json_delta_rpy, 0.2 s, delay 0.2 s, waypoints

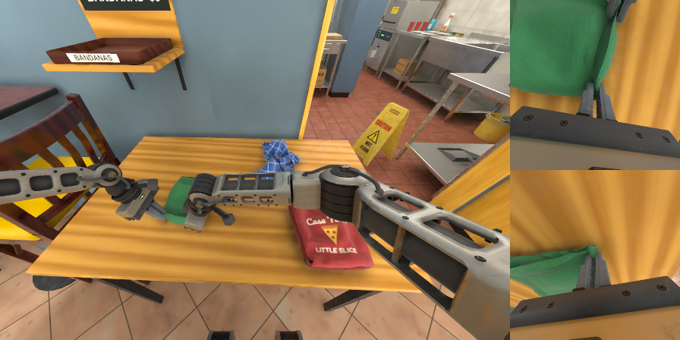R 391 184 23, 12 33 -93, -98 17 -7, 5. L 415 307 21, 1 -35 -94, -99 15 -7, 7. Base. Head 0 45. Camera 120 -1 526, 71 0 -71, 0 -100 0

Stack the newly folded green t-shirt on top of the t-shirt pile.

{"right": {"position": {"x": 5.0, "y": 0.0, "z": 20.0}, "rotation": {"roll": -0.6, "pitch": 0.3, "yaw": -0.3}, "grip": 0.00}, "left": {"position": {"x": 0.0, "y": 0.0, "z": 20.0}, "rotation": {"roll": 0.3, "pitch": 0.2, "yaw": 0.0}, "grip": 0.05}}
